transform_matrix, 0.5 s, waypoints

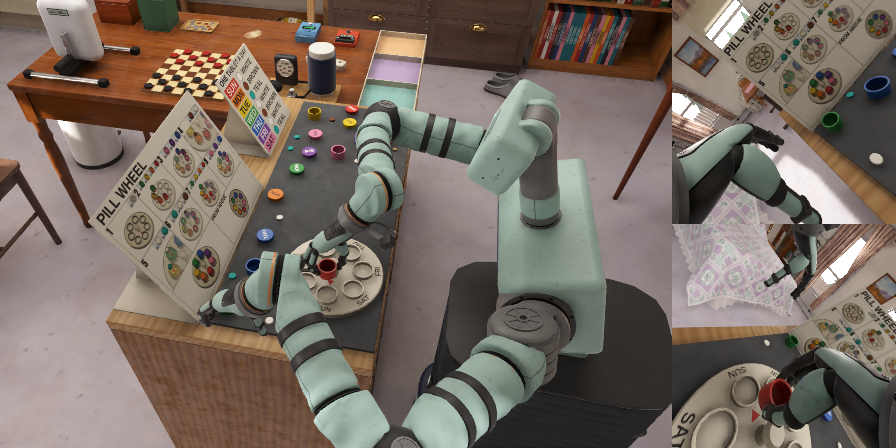R 479 77 85, 0 -1 -100, 91 41 0, 31, tips 13 18 105, 18 60 105, 4 62 105. L 599 262 115, 0 0 -100, -100 5 0, 81, tips 13 10 103, 18 -89 104, 3 -89 105. Camera 325 713 881, 15 -68 -72, -98 -22 1
right matrix: -0.414 0.910 0.000 0.479 0.910 0.414 -0.009 0.077 -0.009 -0.004 -1.000 0.085; gripper: 0.031; thumb: 0.013 0.018 0.105; index: 0.018 0.060 0.105; middle: 0.004 0.062 0.105
left matrix: -0.049 -0.999 -0.001 0.599 -0.999 0.049 0.001 0.262 -0.001 0.001 -1.000 0.115; gripper: 0.081; thumb: 0.013 0.010 0.103; index: 0.018 -0.089 0.104; middle: 0.003 -0.089 0.105

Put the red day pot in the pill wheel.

right matrix: -0.468 0.884 0.004 0.475 0.884 0.468 0.001 0.104 -0.001 0.004 -1.000 0.059; gripper: 0.014; thumb: 0.014 0.033 0.101; index: 0.017 0.051 0.103; middle: 0.004 0.056 0.103
left matrix: -0.049 -0.999 -0.001 0.599 -0.999 0.049 0.001 0.261 -0.001 0.001 -1.000 0.115
